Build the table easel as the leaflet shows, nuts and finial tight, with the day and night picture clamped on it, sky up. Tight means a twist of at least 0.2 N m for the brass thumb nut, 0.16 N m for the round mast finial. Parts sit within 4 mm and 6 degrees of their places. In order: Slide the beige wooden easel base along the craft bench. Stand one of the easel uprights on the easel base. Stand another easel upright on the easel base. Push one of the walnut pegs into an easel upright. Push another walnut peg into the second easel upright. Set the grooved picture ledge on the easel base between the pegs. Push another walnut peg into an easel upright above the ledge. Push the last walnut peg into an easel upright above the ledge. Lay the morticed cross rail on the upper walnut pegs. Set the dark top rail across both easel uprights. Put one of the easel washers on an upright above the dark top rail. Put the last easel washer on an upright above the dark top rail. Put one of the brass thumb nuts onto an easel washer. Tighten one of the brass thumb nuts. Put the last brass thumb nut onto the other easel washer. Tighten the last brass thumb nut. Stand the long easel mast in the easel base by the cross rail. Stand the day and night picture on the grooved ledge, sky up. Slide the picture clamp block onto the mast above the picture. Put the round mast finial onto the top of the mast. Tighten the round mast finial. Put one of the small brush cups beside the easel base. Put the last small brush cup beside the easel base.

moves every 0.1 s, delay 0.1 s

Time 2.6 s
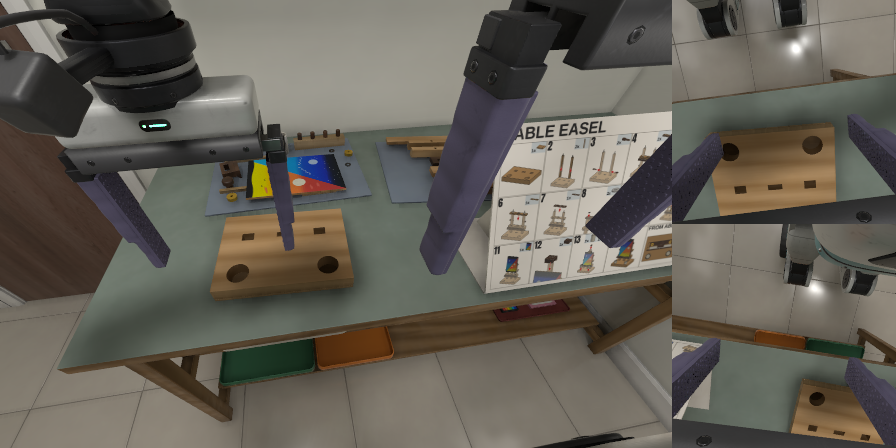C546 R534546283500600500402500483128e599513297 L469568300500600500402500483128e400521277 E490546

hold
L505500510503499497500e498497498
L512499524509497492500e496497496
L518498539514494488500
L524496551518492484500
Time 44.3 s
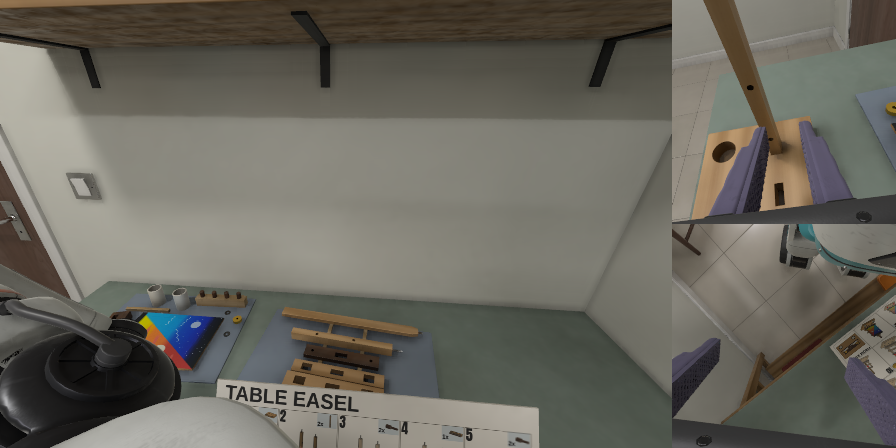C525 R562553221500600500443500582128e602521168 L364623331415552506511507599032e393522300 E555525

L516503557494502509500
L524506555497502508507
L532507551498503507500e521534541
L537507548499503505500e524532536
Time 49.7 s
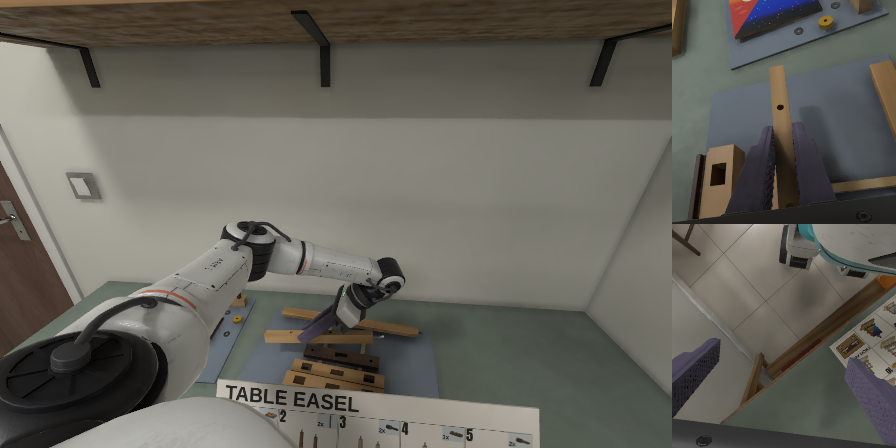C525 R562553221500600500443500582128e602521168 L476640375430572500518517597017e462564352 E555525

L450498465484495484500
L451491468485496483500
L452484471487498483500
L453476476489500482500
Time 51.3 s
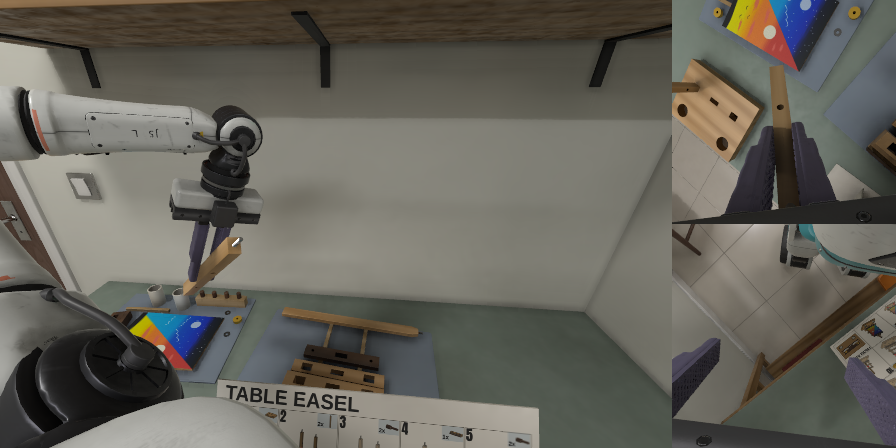C525 R562553221500600500443500582128e602521168 L441578355460592500579534551017e404512312 E555525

L547485493495532517500e549479533
L546491492494530517500e557476526
L543494492493528517500e562474515
L536497492494523513500
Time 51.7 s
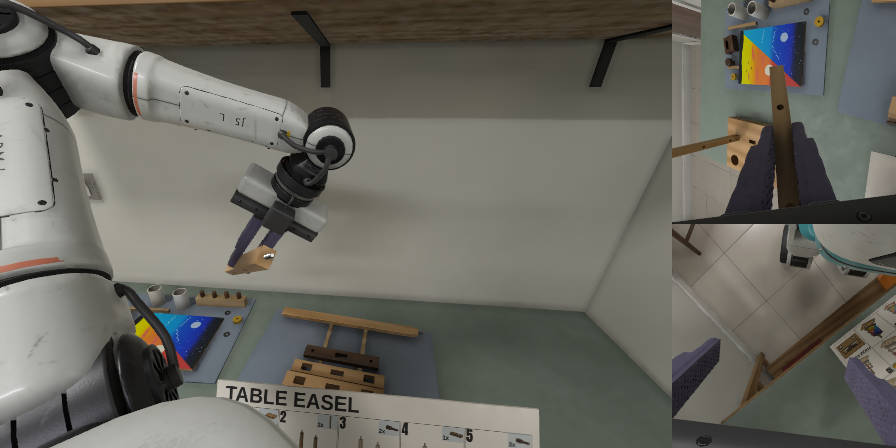C525 R562553221500600500443500582128e602521168 L461571352440578518580559508017e427499323 E555525

L525499495496516508500
L512501498497507503500
hold
L500501501500500500500
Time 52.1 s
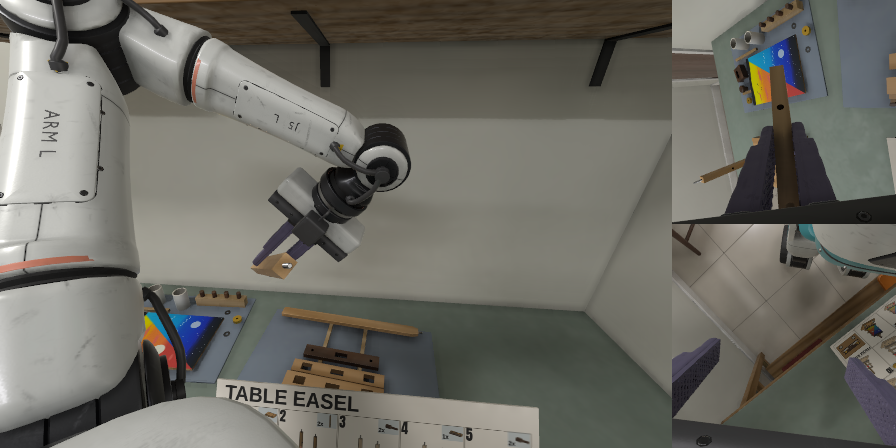C525 R562553221500600500443500582128e602521168 L470570350436572526573568489017e443493326 E555525

L500500500
hold
hold
B496500500
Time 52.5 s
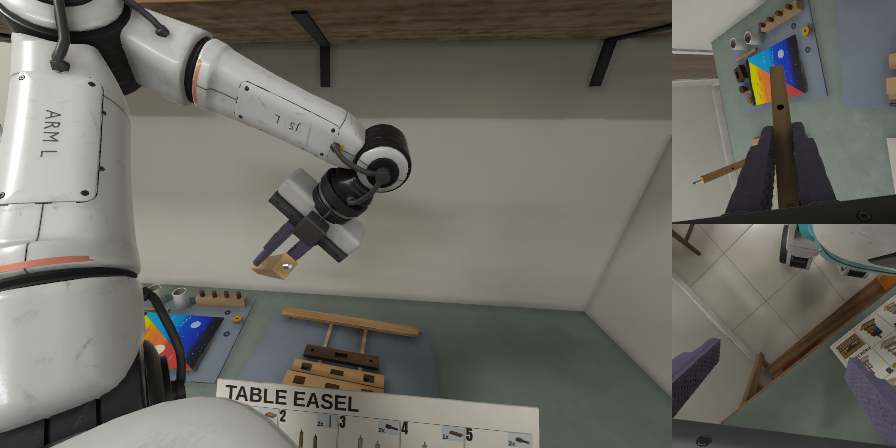C525 R562553221500600500443500582128e602521168 L470570350436572527572568489017e444493326 E555525

B490500500
B483500500
B476500500
B469500499
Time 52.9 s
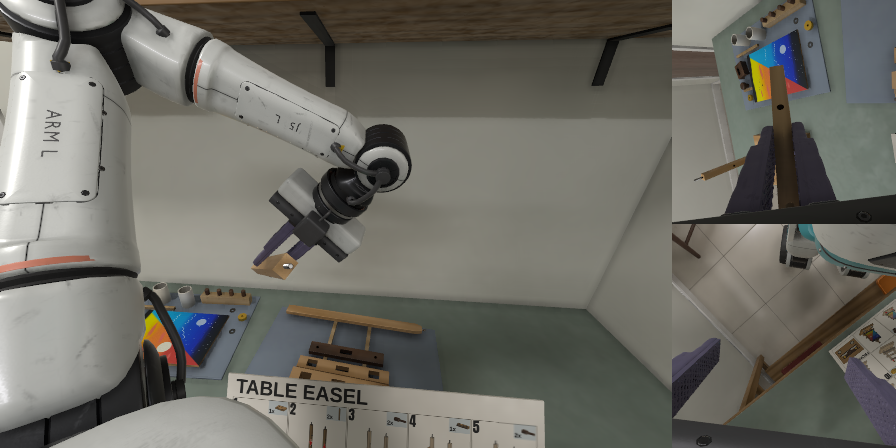C525 R562553221500600500443500582128e603521168 L470570350436572527572568489017e445493326 E555525

B463500499
B457500500
B452500500
B447500499
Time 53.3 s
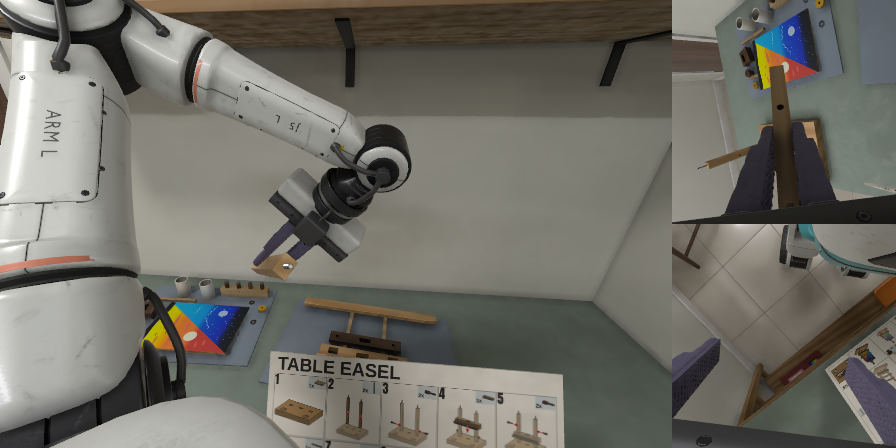C525 R562553221500600500443500582128e604521169 L470570350436572527572568489017e446493327 E555525

B443500499
B439500499
B435500499
B432500500
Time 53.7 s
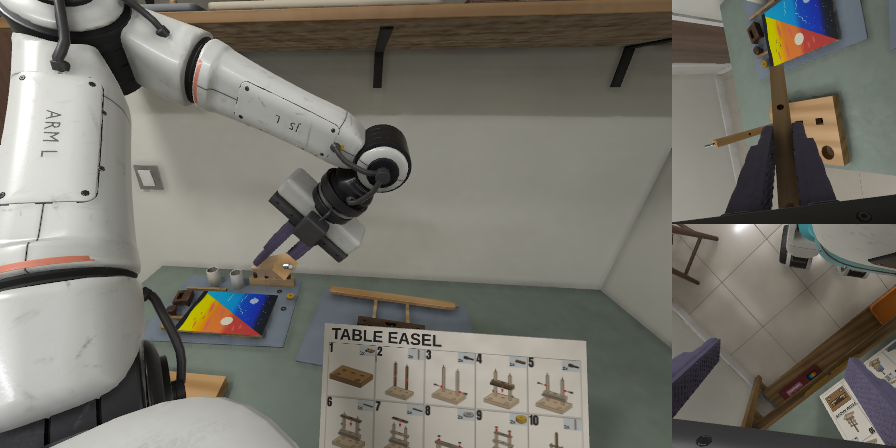C525 R562553221500600500443500582128e605521170 L470570350436572527572568489017e446493328 E555525

B431500500
B430500499
B429500499
B429500499
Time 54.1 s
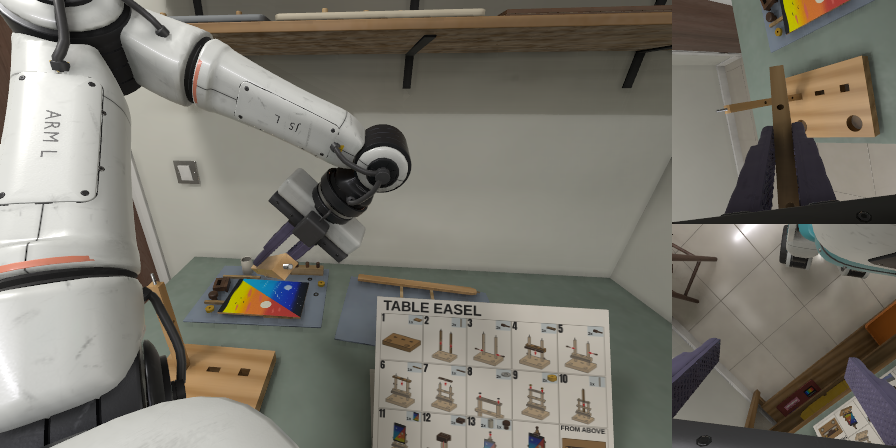C525 R562553221500600500443500582128e605521170 L470570350436572527572568489017e447493328 E555525

B430500499
B431500499
B433500499
B436500499
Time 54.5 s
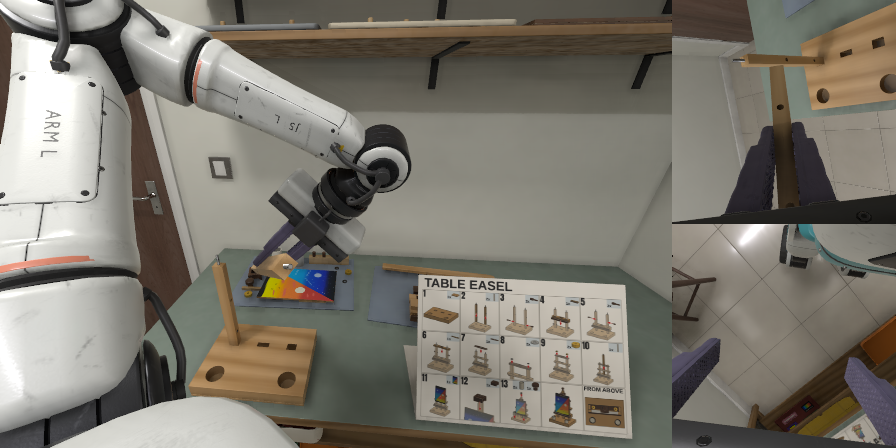C525 R562553221500600500443500582128e605521170 L470570350436572527573568489017e447493328 E555525

B440500500
B445500500
B449500499
B454500499
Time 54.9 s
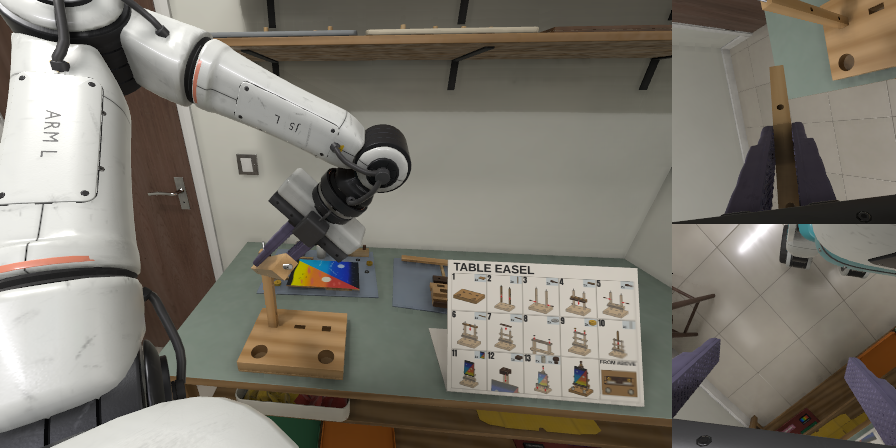C525 R562553221500600500443500582128e604521170 L470570350436572527573568489017e446493328 E555525

B459500500
B465500500
B472500500
B479500500
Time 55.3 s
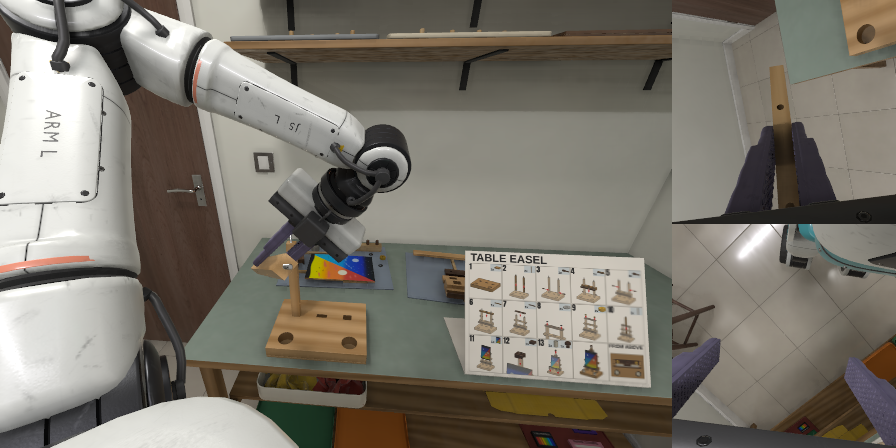C525 R562553221500600500443500582128e603521169 L470570350436572527573568489017e445493327 E555525

B486500500
B492500499
B498500501
B500500507
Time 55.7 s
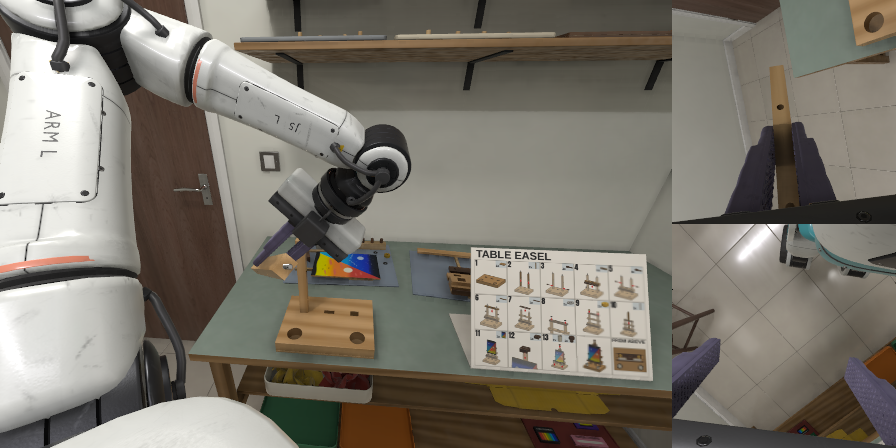C525 R562553221500600500443500582128e602521168 L470570350436572527573568489017e444493326 E555525

B500500515
B500500523
B500500531
L499500500 B500500538
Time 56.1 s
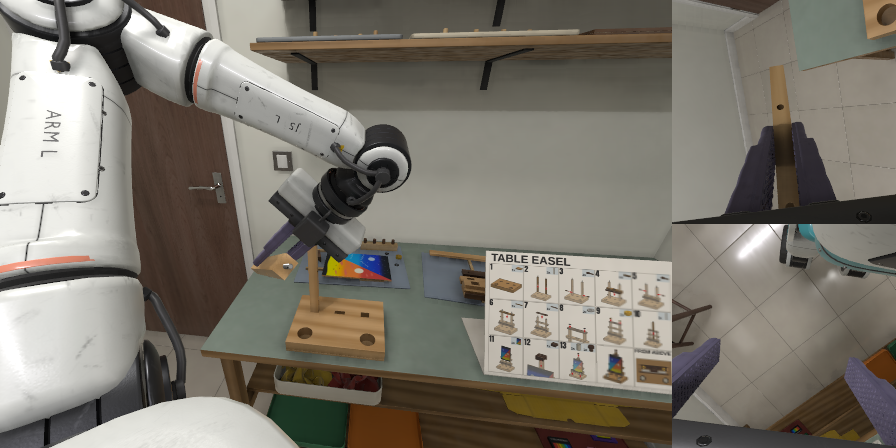C525 R562553221500600500443500582128e601521166 L470570350436572527573568489017e445493326 E555525

R500500501 B500500544
B500500551
B499500557
B499500562
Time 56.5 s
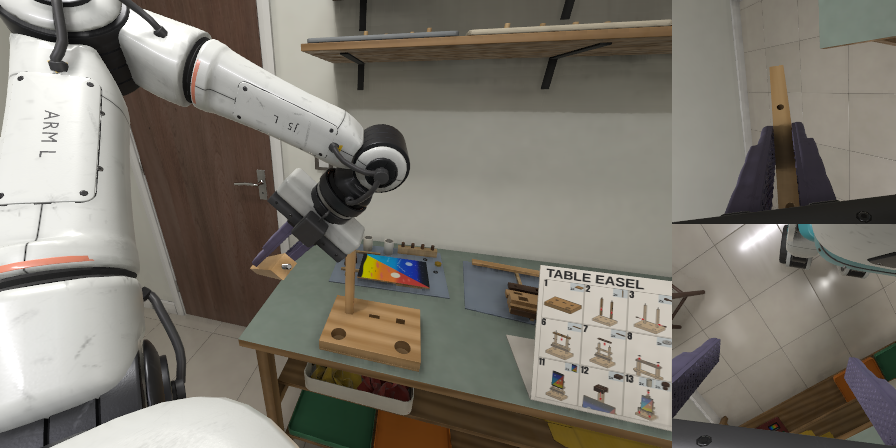C525 R562553221500600500443500582128e600521165 L469570350436572527573568489017e446493327 E555525

L499499500 B500500567
B501500571
B500500575
B500500578
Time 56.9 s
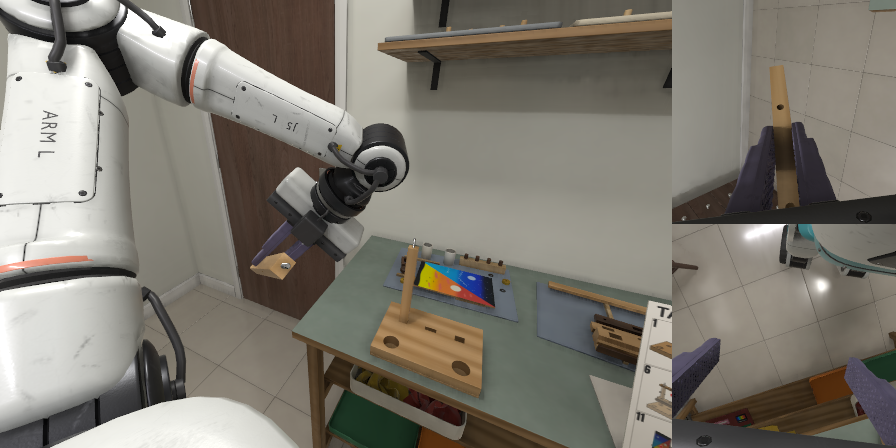C525 R562553221500600500443500582128e600521165 L469570350436572527573568489017e446493327 E555525

L499500499500499500500 B500500580
B500500581
B500500582
R500500500 B500500582
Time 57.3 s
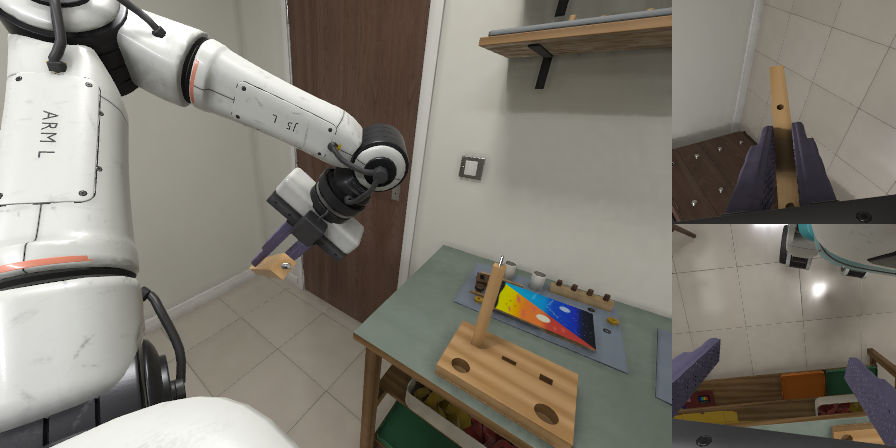C525 R562553221500600500443500582128e600521164 L469570350436572526573568490017e446493327 E555525

B500500580
B500500579
R500500500 B500500577
B500500573
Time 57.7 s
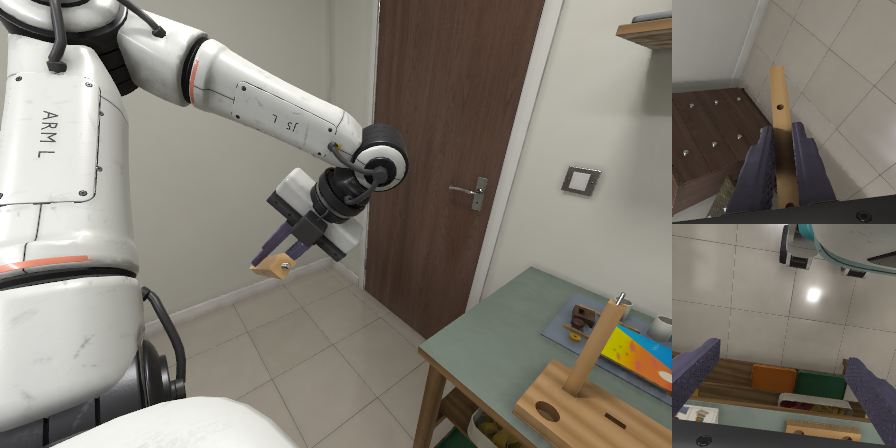C525 R562553221500600500443500582128e600521164 L469570350436572526573568490017e446493327 E555525

B500500569
B500500565
L501499500 B500500560
B500500554
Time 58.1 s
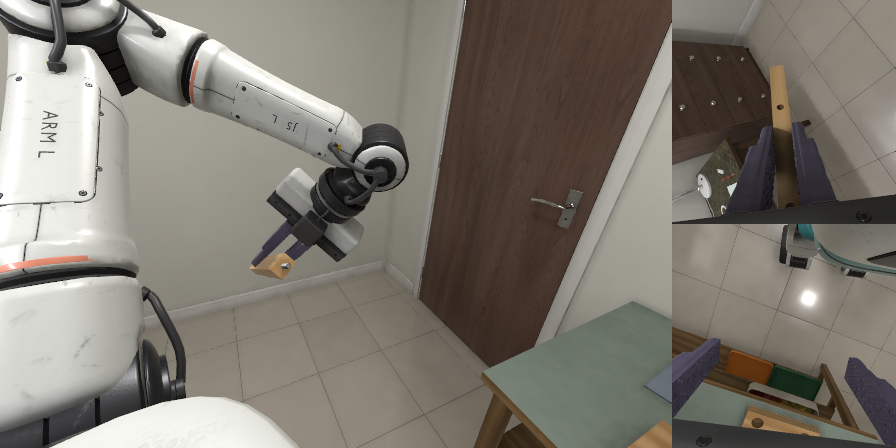C525 R562553221500600500443500582128e601521165 L469570350436572526573568490017e445493327 E555525

B500500548
B500500542
R500500499 B500500535
L501500500 B500500527
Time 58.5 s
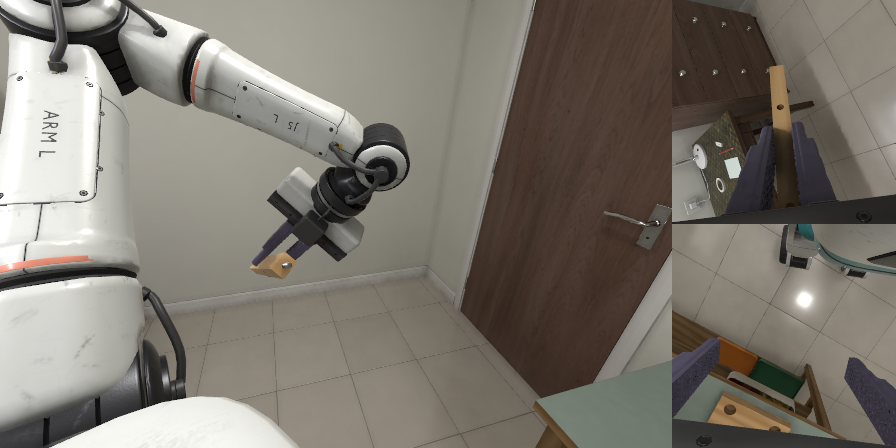C525 R562553221500600500443500582128e601521166 L469570350436572526573568490017e445493326 E555525

B500500519
L501500500500501500500 B500500512
L501500500
R500500499 B503500496
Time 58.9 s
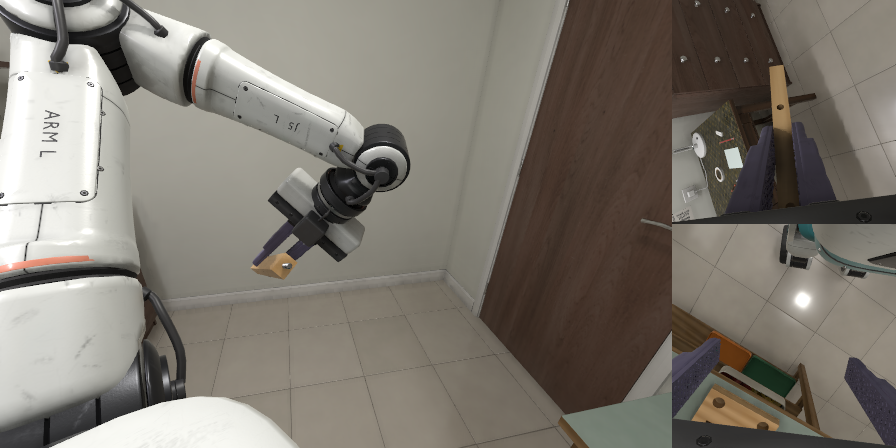C525 R562553221500600500443500582128e602521168 L469570350436572527573568489017e444493326 E555525

B507500487
B512500480
B516500473
L501499500 B521499466
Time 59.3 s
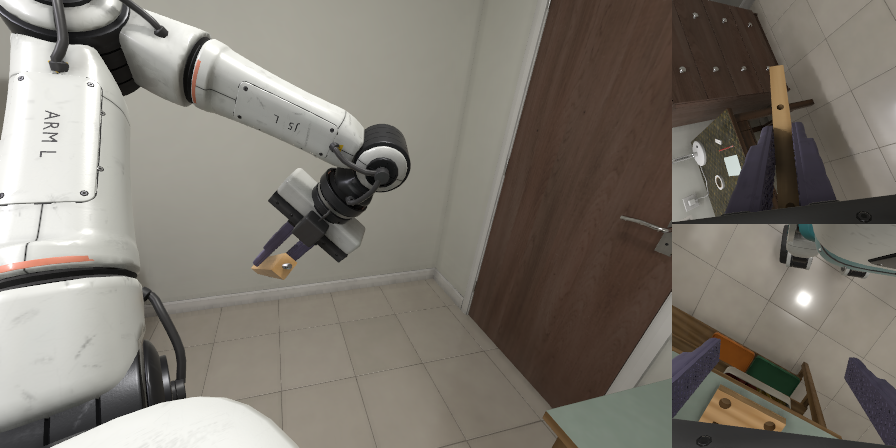C525 R562553221500600500443500582128e602521168 L470570350437572527573568489017e442493325 E555525

B525499458
L502500500 B529499452
B532499446
B535498440
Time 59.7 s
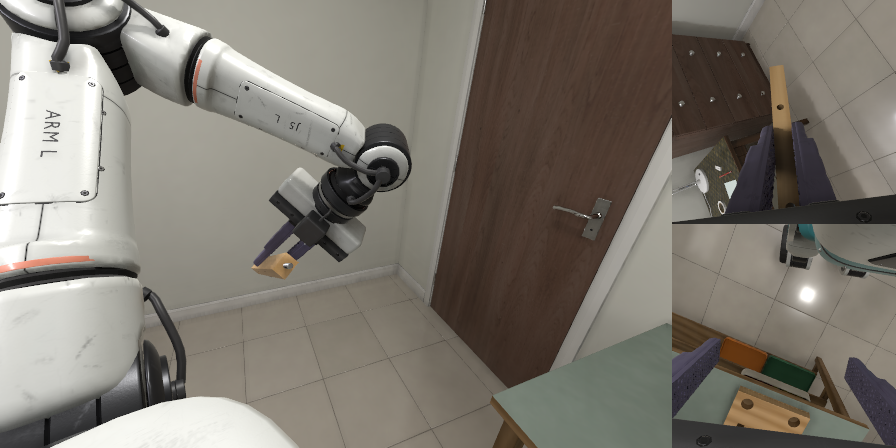C525 R562553221500600500443500582128e601521169 L470570350436572527573568489017e440493324 E555525

L501499500 B539497435
R501500499 B541497431
B543497427
R500500499 B545497423
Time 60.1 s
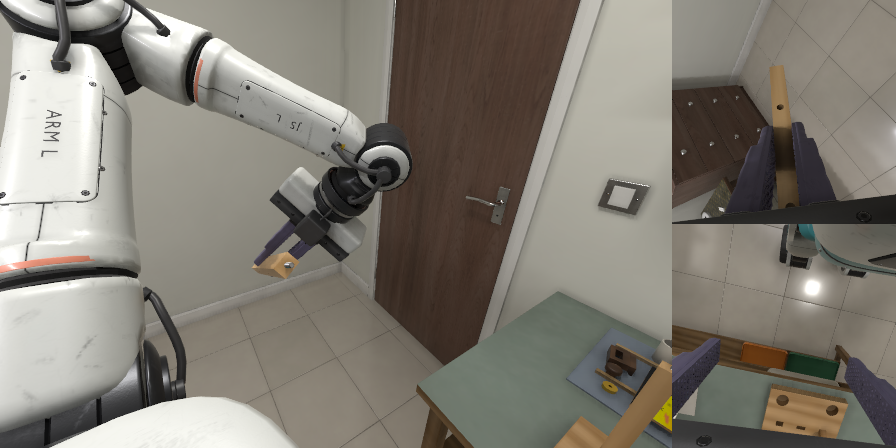C525 R562553221500600500443500582128e601521169 L470570350436572527573568489017e439493323 E555525

B547497421
B548497419
L501500500 B548496418
B548496418
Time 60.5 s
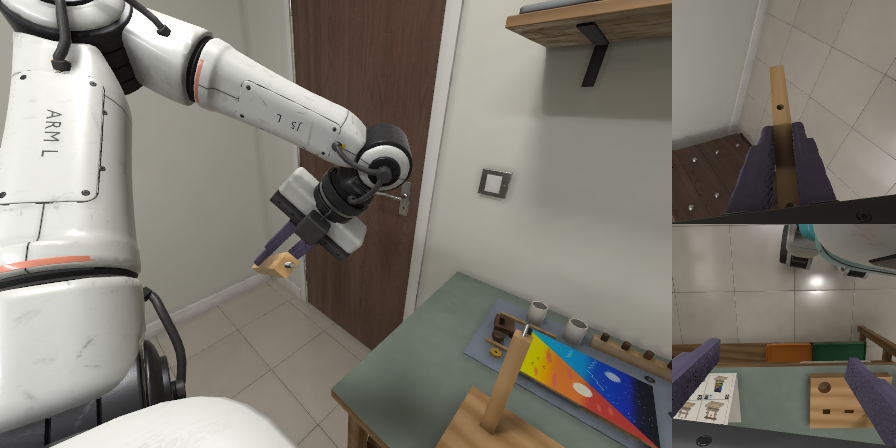C525 R562553220500600500443500582128e601521169 L470570350436572527573568489017e438493323 E555525

B548496419
B547497420
B546497422
B545497425
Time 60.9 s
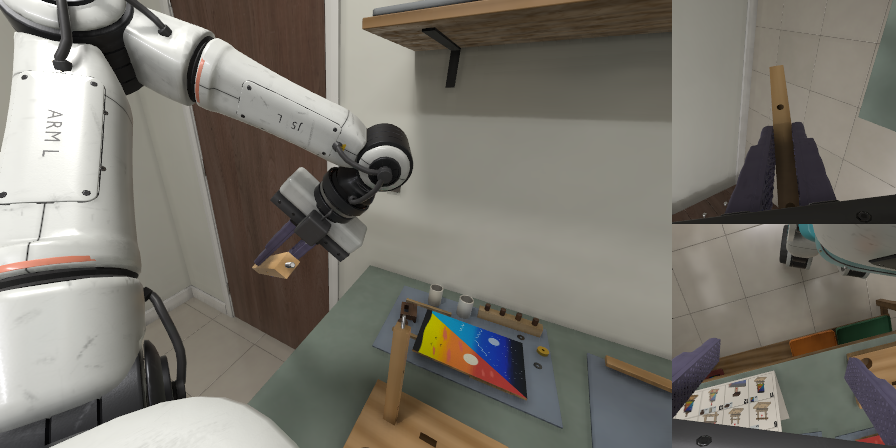C525 R562553220500600500443500582128e601521169 L470570350436572527573568489017e439493323 E555525

B543497429
L500500499 B540497433
B537498437
B534498442
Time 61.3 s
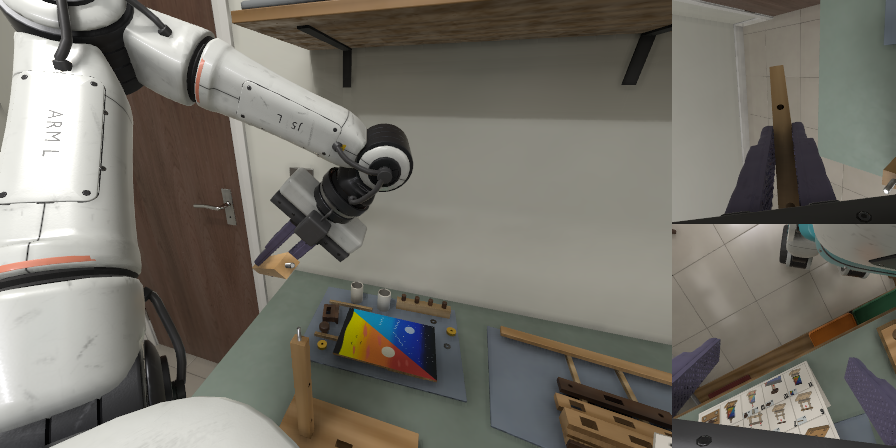C525 R562553220500600500443500582128e601521169 L470570350436572527573568489017e440493323 E555525

B530499448
R500500500 B526499455
B523499462
R499500500 L498499499 B519499469
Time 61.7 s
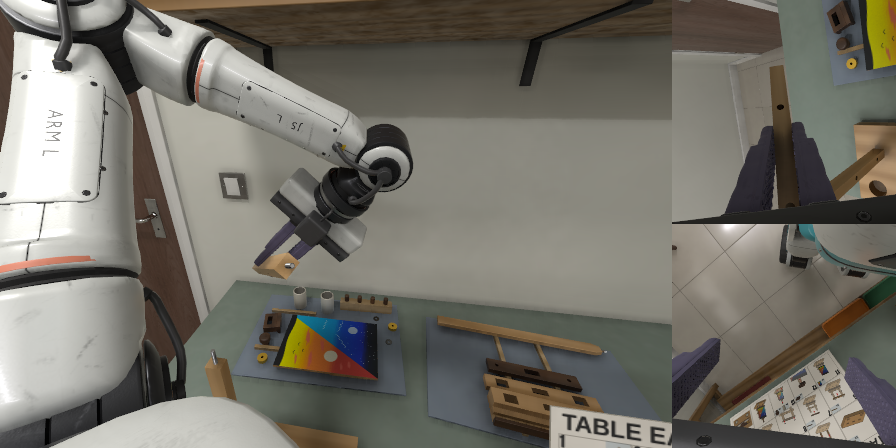C525 R562553221500600500443500582128e601521168 L470570350436572527573568489017e441493324 E555525

B514500476
B509500483
L498500500 B505500491
hold
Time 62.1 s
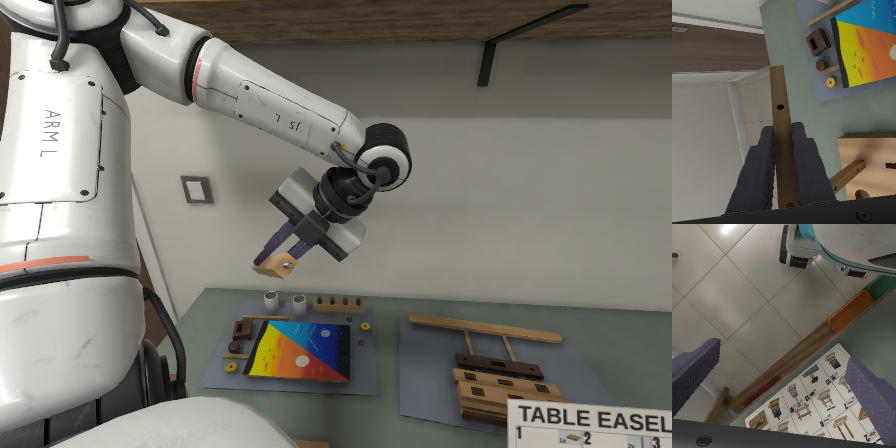C525 R562553221500600500443500582128e602521168 L470570350436572527573568489017e443493325 E555525

hold
hold
hold
hold
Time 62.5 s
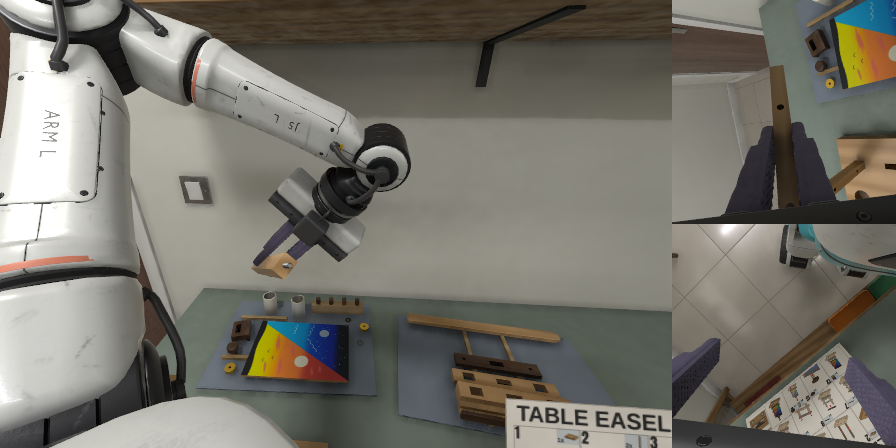C525 R562553221500600500443500582128e602521168 L470570350436572527573568489017e443493326 E555525

E498501
E481511
E452527
E420546
E398559
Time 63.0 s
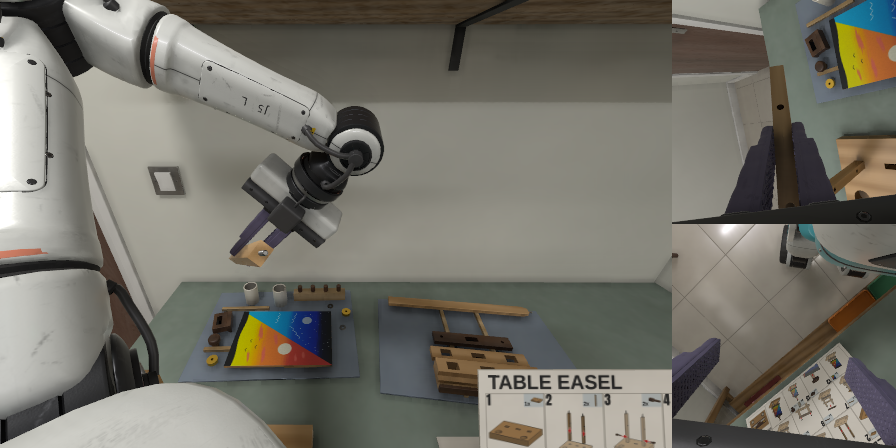C529 R562552228500600500434500575128e608519180 L456569346434572519573568498017e433491319 E548529

E394561
E409552
E441533
hold
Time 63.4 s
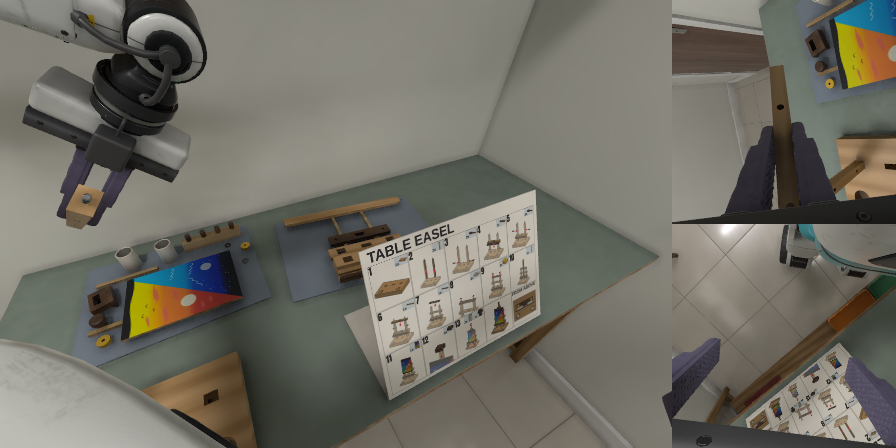C543 R557547255500600500408500540128e619514230 L411564318432572490568568529017e402486283 E524543

hold
hold
hold
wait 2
L507510495494507497500
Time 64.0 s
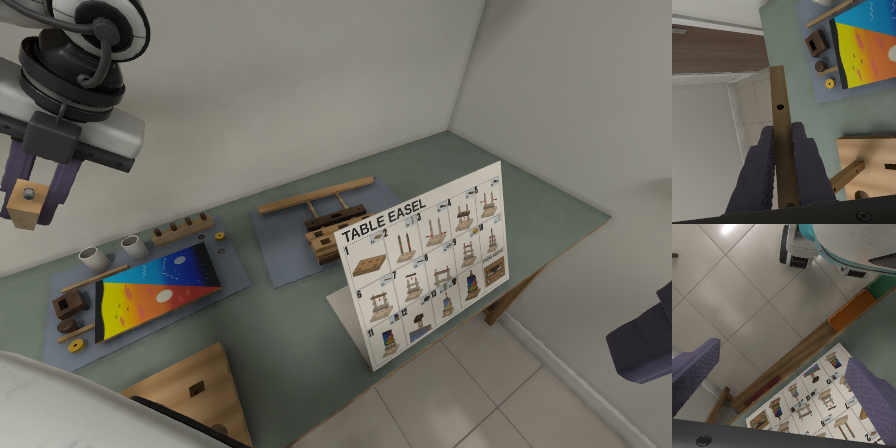C545 R556546259500600500406500534128e619514238 L406563312433572485566568533017e398486277 E520545

L515522489488514494500
L521531484482519491500
L525537481478523488500
L527541479477525488500
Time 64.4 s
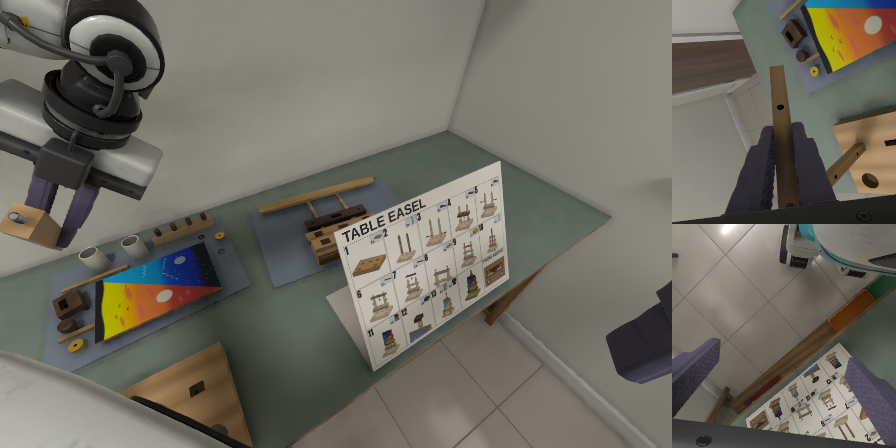C545 R556546259500600500406500534128e619514238 L411571308436575486575566509017e398488281 E520545

L527541478477526488500
L528540478476525487500
L528540479476525487500
L527540479476525487500e512527532
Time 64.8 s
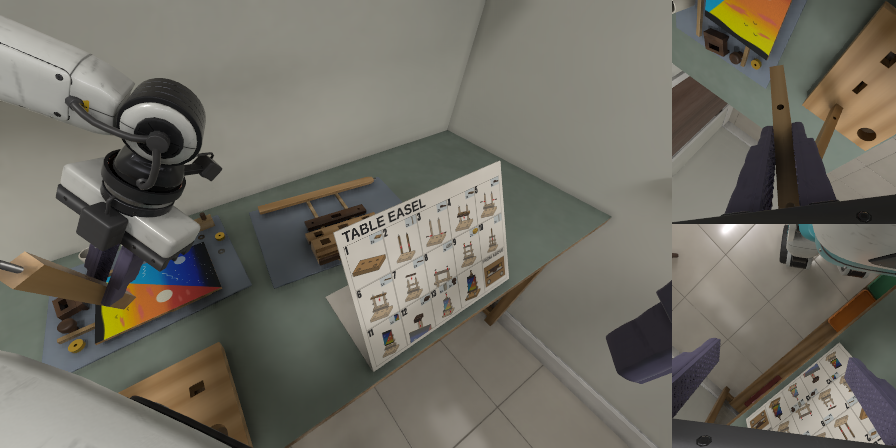C545 R556546259500600500406500534128e619514238 L423589298443580481578546457017e401495293 E520545

L526540478477525487500e510536533
L524541480479522488500e514534531
L520540484483519490500e520529527
L513534490489512493500
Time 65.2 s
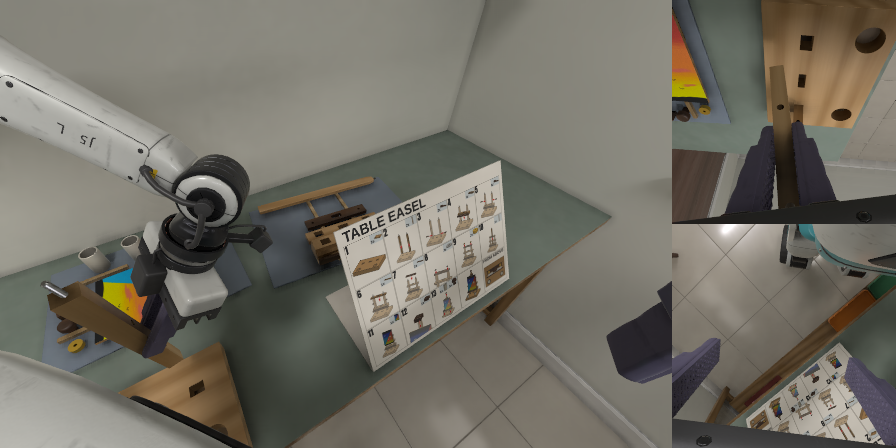C545 R556546259500600500406500534128e619514238 L435607289448581473560512421017e409508307 E520545

L506526496
L501515499499501499500
hold
hold
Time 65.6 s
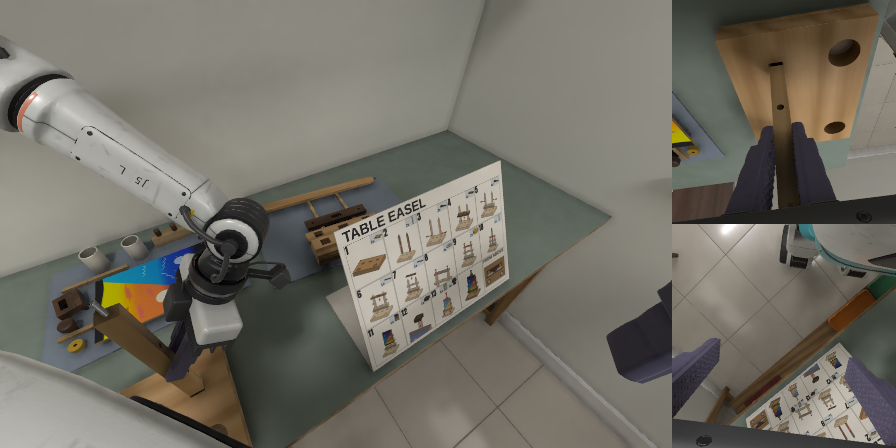C545 R556546259500600500406500534128e619514238 L438619286450581470551500414017e415516314 E520545

hold
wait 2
L499501500
L499503500
L499504500
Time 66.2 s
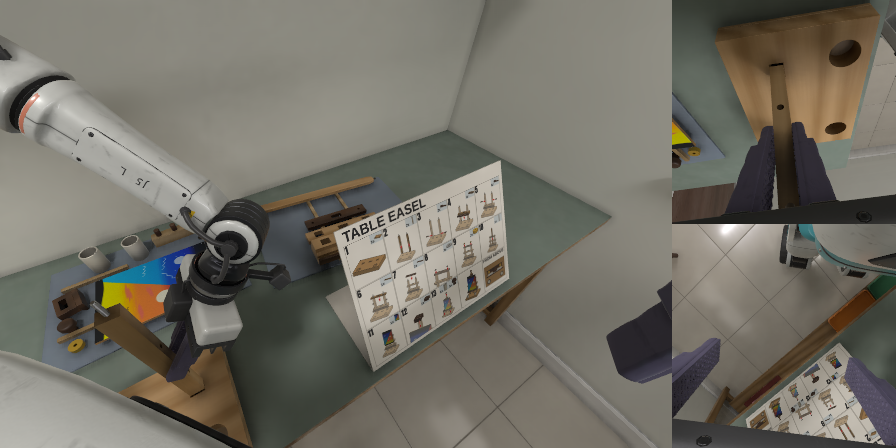C545 R556546259500600500406500534128e619514238 L438619286450582471551500414017e414516314 E520545

L500505500
L500505500
L500505500501500500500
L500505500
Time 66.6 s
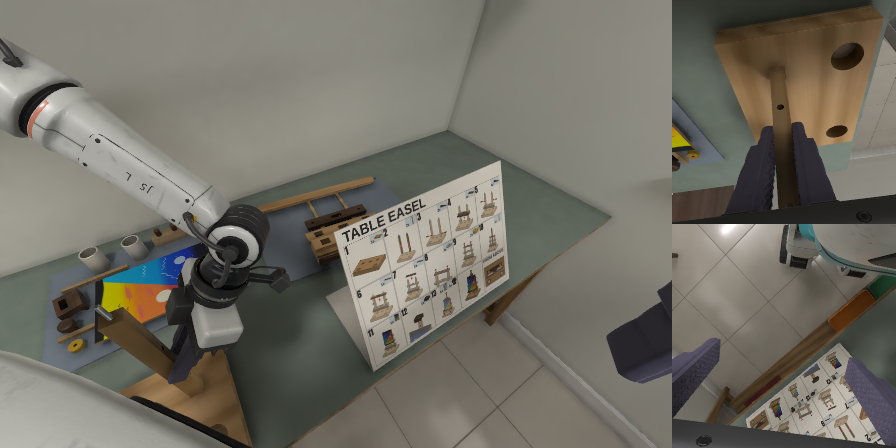C545 R556546259500600500406500534128e619514238 L438621286450581470551500414017e415517315 E520545

L500505501
L500505501
L500505501
L500505500
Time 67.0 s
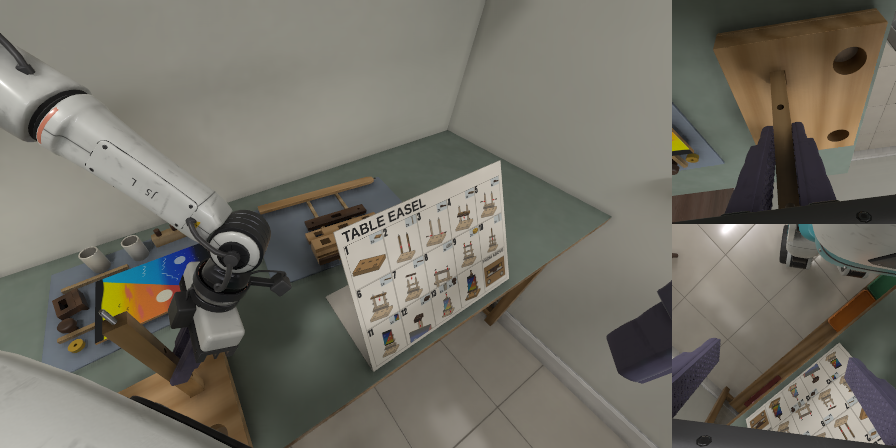C545 R556546259500600500406500534128e619514238 L438623286450582471551500414017e416518315 E520545

L500505500
L500505501
L500505501
L500505501
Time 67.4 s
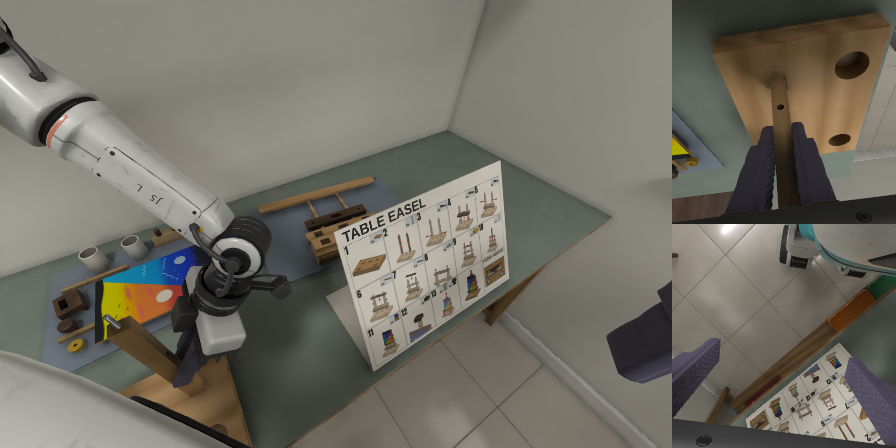C545 R556546259500600500406500534128e619514238 L438626286450582471551500414017e417519316 E520545

L500505500
L500505500
hold
L500500500
